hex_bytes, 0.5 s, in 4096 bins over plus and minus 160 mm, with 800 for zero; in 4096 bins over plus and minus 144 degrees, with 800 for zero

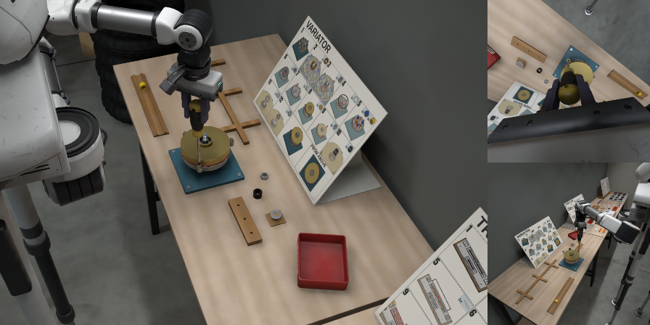R -85 899 1019, 0 100 0, -92 0 40, 31. Base. Camera 1982, 2 72 70, 100 -3 0

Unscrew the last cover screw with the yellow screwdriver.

8067E37FE800805487FF3800800800
